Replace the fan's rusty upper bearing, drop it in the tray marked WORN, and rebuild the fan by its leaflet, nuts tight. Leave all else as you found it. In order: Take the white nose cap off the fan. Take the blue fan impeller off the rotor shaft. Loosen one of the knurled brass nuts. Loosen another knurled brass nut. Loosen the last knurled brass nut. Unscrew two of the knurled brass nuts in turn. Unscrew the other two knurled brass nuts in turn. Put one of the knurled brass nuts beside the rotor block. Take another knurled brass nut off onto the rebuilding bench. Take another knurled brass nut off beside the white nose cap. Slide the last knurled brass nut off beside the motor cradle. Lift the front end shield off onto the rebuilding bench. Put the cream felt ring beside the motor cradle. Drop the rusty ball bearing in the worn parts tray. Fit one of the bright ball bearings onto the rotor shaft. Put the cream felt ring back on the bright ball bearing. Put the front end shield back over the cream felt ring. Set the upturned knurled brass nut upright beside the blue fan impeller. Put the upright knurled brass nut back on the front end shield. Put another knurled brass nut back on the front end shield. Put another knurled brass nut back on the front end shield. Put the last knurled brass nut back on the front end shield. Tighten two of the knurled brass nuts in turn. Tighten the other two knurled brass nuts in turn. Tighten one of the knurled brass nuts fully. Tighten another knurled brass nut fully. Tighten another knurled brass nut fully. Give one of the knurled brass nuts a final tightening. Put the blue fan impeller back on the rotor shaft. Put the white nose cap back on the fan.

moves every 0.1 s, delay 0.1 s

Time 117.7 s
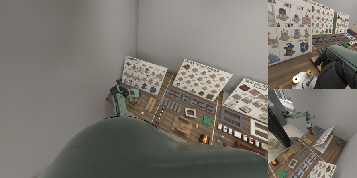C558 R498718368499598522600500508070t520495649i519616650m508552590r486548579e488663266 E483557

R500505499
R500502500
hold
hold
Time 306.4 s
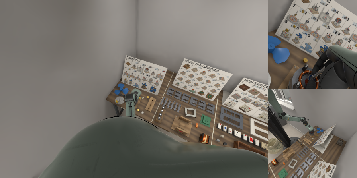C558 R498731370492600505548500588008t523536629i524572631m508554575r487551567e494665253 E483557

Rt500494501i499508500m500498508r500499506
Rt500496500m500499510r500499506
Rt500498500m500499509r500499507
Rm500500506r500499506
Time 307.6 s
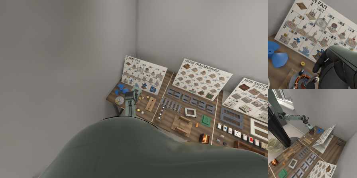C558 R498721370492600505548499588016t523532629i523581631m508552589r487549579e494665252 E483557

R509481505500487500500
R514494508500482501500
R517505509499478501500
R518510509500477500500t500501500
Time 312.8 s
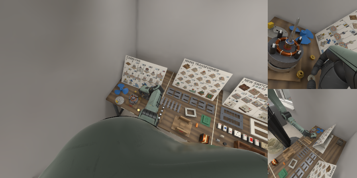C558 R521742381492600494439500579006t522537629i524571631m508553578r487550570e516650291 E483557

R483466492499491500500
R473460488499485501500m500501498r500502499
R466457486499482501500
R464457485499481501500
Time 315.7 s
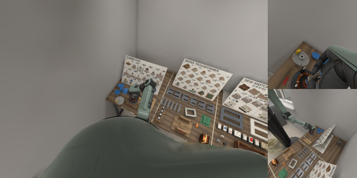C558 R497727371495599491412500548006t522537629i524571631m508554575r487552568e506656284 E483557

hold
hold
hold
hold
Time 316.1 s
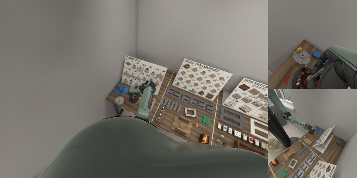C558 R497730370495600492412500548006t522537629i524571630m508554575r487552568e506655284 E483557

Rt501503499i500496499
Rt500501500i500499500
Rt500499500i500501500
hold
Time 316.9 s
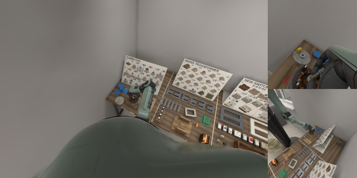C558 R497730370495600492412500548009t522536629i524573631m508553576r487551568e506656284 E483557

Rt500499500m500500507r500499507
Rm500500507
Rr500498505
hold
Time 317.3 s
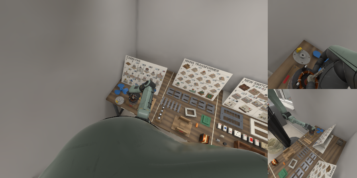C558 R497730370495600492412500548015t522532629i523580631m508553586r487549577e506656284 E483557

R500497500
R500486500
R500474500
R500467500
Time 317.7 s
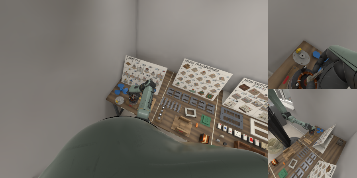C558 R497727370495600492412500548015t522533629i523580631m508553589r487548579e506656284 E483557

R498466499t500499500i500501500
R488471500499503500500
R475480502499507500500t500498500i500502500
R461499503499511500500t500498500
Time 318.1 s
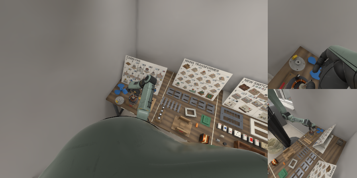C558 R495713371495600492413500550016t522532629i523581631m508553589r487548579e505657282 E483557

R451517503499514500500
R449527503500515501500t500497500i499503500
R454531503500515501500t500499500i499502500
R465532502500512501500t500498500i499503500
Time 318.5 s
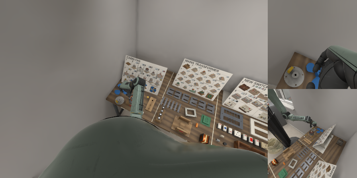C558 R476718372494599492424501565019t522530628i523582631m508553589r487548579e498660276 E483557

R476531502501508501500
R485530501
R490530500501501500500t500499500
R494529500
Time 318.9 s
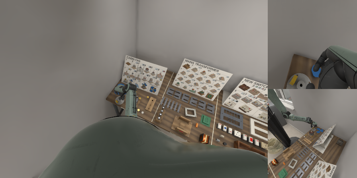C558 R464731373492599492433501574022t522528628i522585631m508553589r487548579e494661274 E483557

R497528500
R499521500
R500513500
hold
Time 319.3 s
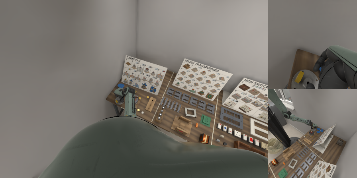C558 R462743373492599492433501574023t522528628i522585631m508553589r487548579e493659277 E483557

hold
hold
hold
R500508499501501500500
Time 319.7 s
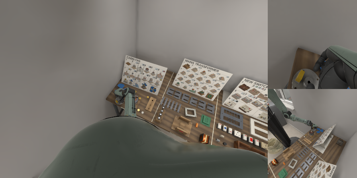C558 R462744373492599492433500574023t522528628i522585631m508553589r487548579e493659277 E483557

R500514499501502500500
R500514499
R500511500
hold
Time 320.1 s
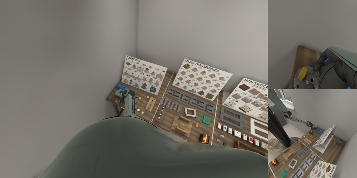C558 R462749373492599493435500576023t522528628i522585631m508553589r487548579e493659278 E483557

R500502500
hold
Rt500501500i500498499
Rt500505500i501495500
Ri501495500
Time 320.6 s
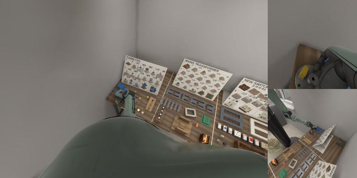C558 R462750373492599494435500576022t522528628i522585630m508553589r487548579e493659279 E483557

Ri501495500
Ri500495500
Rt500496500i500495500
Rt500496500i500495500
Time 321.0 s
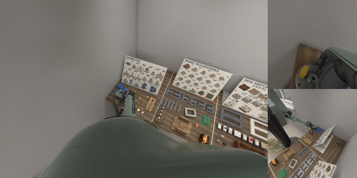C558 R462750373492599494435500576014t522532629i523578631m508553589r487548579e493659279 E483557

Rt500501500i500498499
Rt501507498i501496497m500500498r500501498
Rt501512497i502493496m500500496r500500496
Rt500507498i501494498
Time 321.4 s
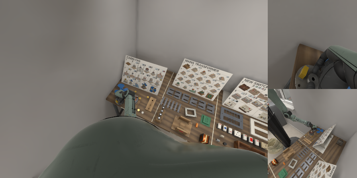C558 R462750373492599494435500576013t523532629i524576630m508553588r487549578e493659279 E483557

Rm500500496r500500496
Rm500500496r500500497
Rm500500496r500500497
Ri501492497m500500496r500501497
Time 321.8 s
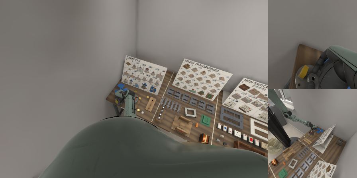C558 R462750373492599494435500576013t522533629i524576631m508553583r487549574e493659279 E483557

R500499500t501508497i502490496m500500496r500501497
R500489500t501509496i502489495r500501497
R500476500t500505497i501492496m500500497r500501497
R501462500m500501497
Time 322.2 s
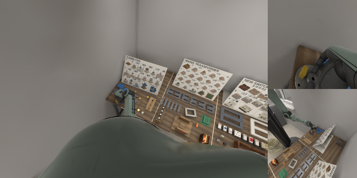C558 R462747373492599494435500576013t523533630i524576631m508553578r487550570e493659277 E483557

R504452500t500508496i502491496r500501498
R512447499499498500500t500509496i502489495r499502499
R522448498499495500500t500511495i502488494
R534454498499490500500t500512494i502486493
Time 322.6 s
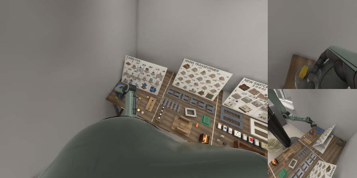C558 R466726373492600494433499574013t523533630i524576631m508554576r486551568e494661272 E483557

R544461497499486500500t501514493i503485492
R550466497499484500500
R551471496499484500500
R543482497498487500500
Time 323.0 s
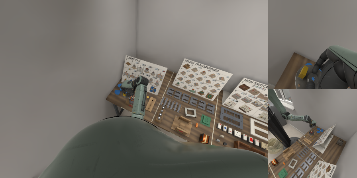C558 R485709371494600493419499559013t522533630i524576631m508554576r486552568e499660275 E483557

R532496498498491500500
R518506499499495500500
R506509499
R501506500
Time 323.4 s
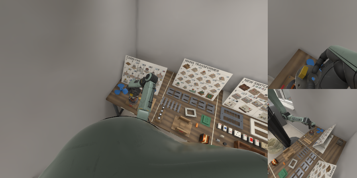C558 R497708369494599491413499550013t522533630i524576631m508554576r486552568e505657281 E483557

R500502500
hold
hold
R500503500499500499500
R501506501498501499500
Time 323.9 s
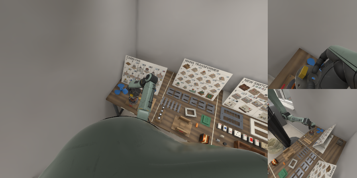C558 R497709370495599491413500550013t522533630i524576631m508554576r486552568e506657281 E483557

R501508501
R500508500
R500508499
R500507500
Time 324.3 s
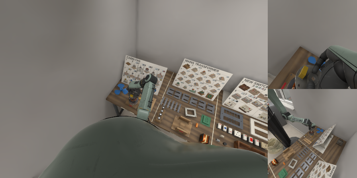C558 R497713370495599489414501550013t522533630i524576631m508554576r486552568e506657282 E483557

R500507500
R500507500
R500504500
R500501500
